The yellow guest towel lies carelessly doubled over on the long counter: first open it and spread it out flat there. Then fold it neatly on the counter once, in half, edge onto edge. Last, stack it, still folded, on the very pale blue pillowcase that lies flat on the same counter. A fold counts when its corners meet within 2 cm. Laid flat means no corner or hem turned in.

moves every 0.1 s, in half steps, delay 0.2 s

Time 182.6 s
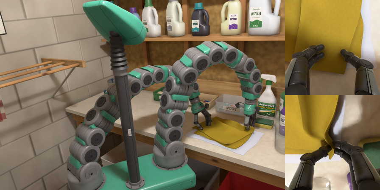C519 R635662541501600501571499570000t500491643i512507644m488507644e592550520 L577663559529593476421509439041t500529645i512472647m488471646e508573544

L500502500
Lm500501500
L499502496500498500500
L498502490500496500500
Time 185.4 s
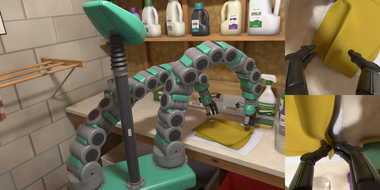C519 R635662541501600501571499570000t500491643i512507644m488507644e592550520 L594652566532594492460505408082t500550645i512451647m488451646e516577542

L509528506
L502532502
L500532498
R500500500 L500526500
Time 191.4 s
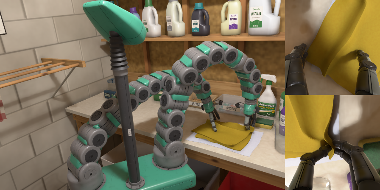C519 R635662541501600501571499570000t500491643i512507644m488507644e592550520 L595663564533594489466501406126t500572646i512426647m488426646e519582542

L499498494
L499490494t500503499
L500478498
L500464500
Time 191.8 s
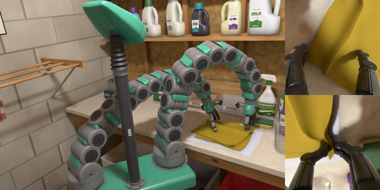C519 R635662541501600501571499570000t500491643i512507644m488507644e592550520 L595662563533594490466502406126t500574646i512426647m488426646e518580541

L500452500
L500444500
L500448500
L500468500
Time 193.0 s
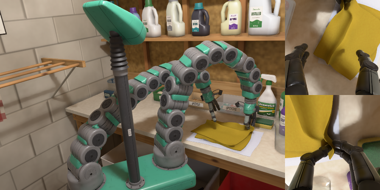C519 R634659541501600501571499570000t500491643i512507644m488507644e591548520 L595647565534593489461503408118t500568646i512433647m488434647e516575542

R484452499 L494488530504514491500t500493500i500510500m500512500
R482454500 L495490527505512493500i500510500m500512500
R480458502498500498500 L495492524507510493500t500495500i500510500m500512500
R476460503 L494494520507508493500t500494500i500510500m500512500
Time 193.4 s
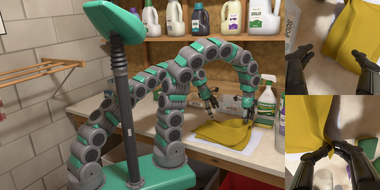C519 R631649541501600501571498570000t500491643i512507644m488507644e584542517 L593644571539591488452509413094t500558646i512446647m488448647e513575547

R473458506496500499500 L494494520505506493500t500492500i500511500m500512500
R471458506495500497500 L495494517505506493500t500491500i500511500m500505500
R473464507495500497500 L497494515505504495500t500491500i500510500m500505500
R475470507495500497500 L498494513503502495500t500491500i500505500m500504500
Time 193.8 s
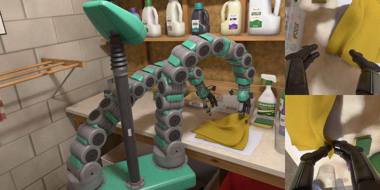C519 R625640542504600498571499571000t500491643i512507644m488507644e574536519 L592643576543590489448515416074t500550646i512458647m488460647e510573549

R485480505 Lt500491500i500503500
Lt500496500m500501500
L500500500t500495499i500507499m500507499
Lt500499500i500501500m500501500
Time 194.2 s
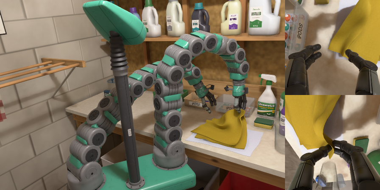C519 R621635543506600496571499571000t500491643i512507644m488507644e569534520 L592642577545589490447517417060t500540646i512463647m488464647e509573549

Lt500495499i500504499m500504499
Lt500498500i500498500m500497500
Lm500498500
R498496498 L500500500500502500500
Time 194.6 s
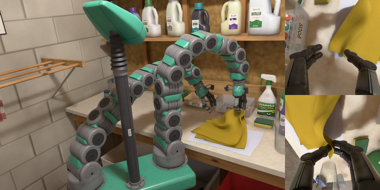C519 R622635543505600496571499571000t500491643i512507644m488507644e569534520 L592642577545589490447517417053t500537645i512467646m488467646e508573549

R493488493498500502500 L500498500496506499500
R487478488497500507500 L498496500492510500500
R483470485494500509500 L498496500490514500500
R483466485494500509500 L498496498487518498500
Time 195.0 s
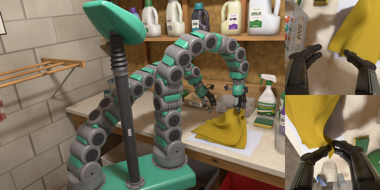C519 R620633541503600495571501571000t500491643i512507644m488507644e568533519 L592641578545588486444515419055t500537646i512465647m488465646e509575552

R480466484494502511500 L498492500485518499500
R482468483494502511500 L498494502485516499500
R485474487494500509500 L498496502489514498500
R490482492495500507500 L496500501491510498500
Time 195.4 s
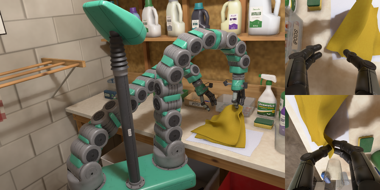C519 R616625537496599491571509570000t500491643i512507644m488507644e567530518 L591640577542586472434508425055t500537646i512465647m488465646e510585561

R495492495
R500498498
hold
hold
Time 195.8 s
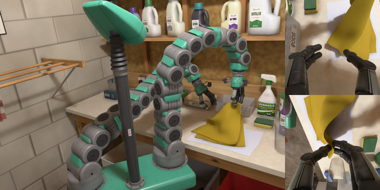C519 R614623536493599489571513570000t500491643i512507644m488507644e567529518 L591640577542585467431506428055t500537646i512465647m488465646e511591565

hold
hold
hold
hold
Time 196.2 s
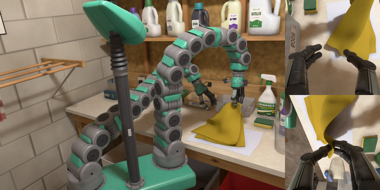C519 R614623536493599489571513570000t500491643i512507644m488507644e567529518 L591640577542584467431506428055t500537646i512465647m488465646e511591565

hold
hold
hold
hold
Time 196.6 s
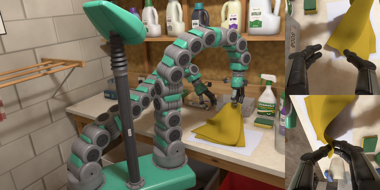C519 R614623536493599489571513570000t500491643i512507644m488507644e567529518 L591640577542584467431506428055t500537646i512465647m488465646e511591565

L500500502496494501500
L499500504492486502500
L497500507488478502500
L498502509484472503500
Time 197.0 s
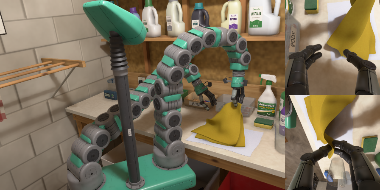C519 R614623536493599489571513570000t500491643i512507644m488507644e567529518 L591640577543584466434504425055t500537646i512465647m488465646e510590565

L498500511482470504500
L496500509480470504500
L498502509480472502500
L501504506480472502500
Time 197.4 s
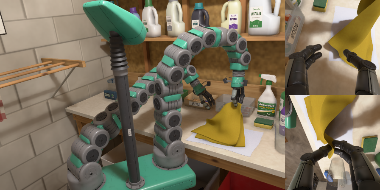C519 R614623536493599489571513570000t500491643i512507644m488507644e567529518 L590640579548580465452491413055t500537646i512465647m488465646e507587565

L501506504478472504500
L501504504478472504500
L503502505478472504500
L503504504478474504500
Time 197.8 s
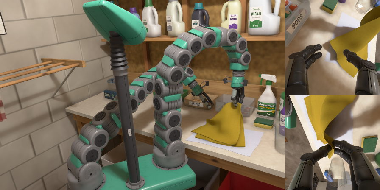C519 R614623536493599489571513570000t500491643i512507644m488507644e567529518 L591641580554576463472475407055t500537646i512465647m488465646e504586566

L500506502476474505500
L500506502476474505500
L505504503476474505500
L507504503476474505500
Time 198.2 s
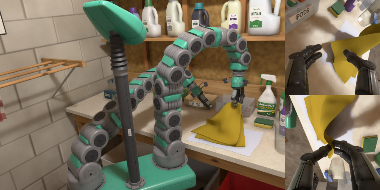C519 R614623536493599489571513570000t500491643i512507644m488507644e567529518 L591642581559571462492458410055t500537646i512465647m488465646e502586567

L504508501475476505500
L504510501475476507500
L508516498475476507500
L511520496473478506500
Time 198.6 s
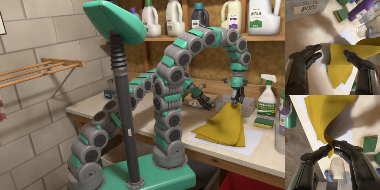C519 R614623536493599489571513570000t500491643i512507644m488507644e567529518 L593643582564566461511441420055t500537646i512465647m488465646e501588568

L515526493473478506500
L520528490473478506500
L524530487473478506500
L524532487475480507500
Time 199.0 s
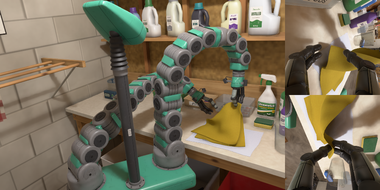C519 R614623536493599489571513570000t500491643i512507644m488507644e567529518 L596649580568561458527427437055t500537646i512465647m488465646e502593568

L518528488481486506500
L513522491486490503500
L505512497492494502500
hold
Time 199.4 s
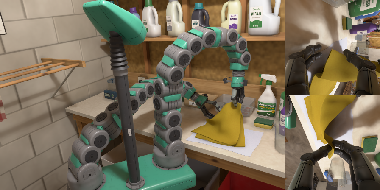C519 R614623536493599489571513570000t500491643i512507644m488507644e567529518 L600654577570557457536420453055t500537646i512465647m488465646e505598568

hold
hold
L504504487500498502500
L505506474501498506500
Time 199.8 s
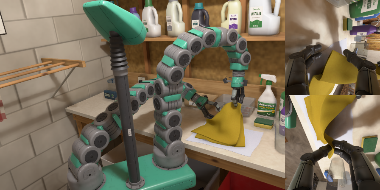C519 R614623536493599489571513570000t500491643i512507644m488507644e567529518 L601655577570557457537419454055t500537646i512465647m488465646e505598568

L506504470
L507500472502500502500
L504498471
L504496471498500500500
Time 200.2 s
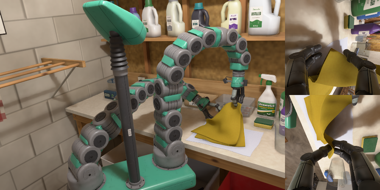C519 R614623536493599489571513570000t500491643i512507644m488507644e567529518 L602656571569559458539421454055t500537646i512465647m488465646e506595564

L503492477497500496500
L500484482500502492500
L496478489502506487500
L494478491503508485500
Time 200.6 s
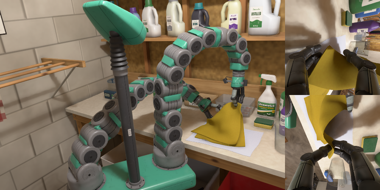C519 R614623536493599489571513570000t500491643i512507644m488507644e567529518 L602654566571556458537419454055t500537646i512465647m488465646e505591561

L492480491509512482500
L490482492514514479500
L490486492518516478500
L491490494518516480500
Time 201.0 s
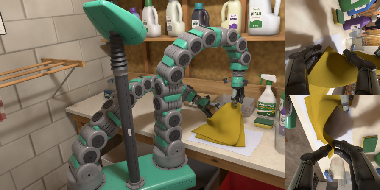C519 R614623536493599489571513570000t500491643i512507644m488507644e567529518 L601649564575549455521418446055t500537646i512465647m488464646e501590561

L491496498515512485500
L495502497511508492500
L498502498505504497500
hold
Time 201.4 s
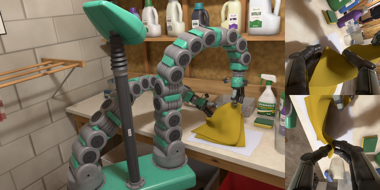C519 R614623536493599489571513570000t500491643i512507644m488507644e567529518 L599648563576545454507424436055t500537646i512465647m488464646e499590562

hold
L500502500
hold
hold
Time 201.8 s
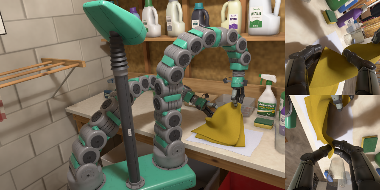C519 R614623536493599489571513570000t500491643i512507644m488507644e567529518 L599648563576546454506424435055t500537646i512465647m488464646e499590562

hold
L504500501495498503500t500506500i500494500m500494500
L507500505487494509500t500511500i500489500m500489500
L509504515485488515500t500512500i500488500m500488500
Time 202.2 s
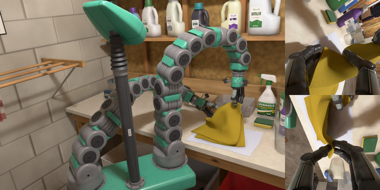C519 R614623536493599489571513570000t500491643i512507644m488507644e567529518 L599648563576545454507423436057t500538646i512464647m488464646e500590562

L511504526486486519500t500508500
L508508537493490518500
L503512544503494516500e516518509
L497510544509498515500
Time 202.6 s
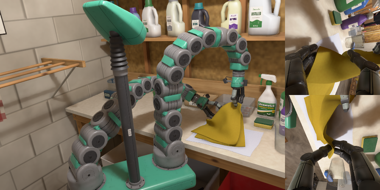C519 R614623536493599489571513570000t500491643i512507644m488507644e567529518 L601650569573551455522420445079t500549646i512453647m488453646e503592564

L491506538515502511500
L486492533521508504500
R500500500 L484482522524516499500
L483476516527520494500
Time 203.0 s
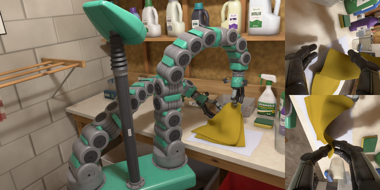C519 R614623536493599489571513570000t500491643i512507644m488507644e567529518 L599651577568562460527428436080t500549646i512452647m488452646e505593566

L485476509527524491500
L487478505525526491500
L487480505525524491500
L490484502525524493500
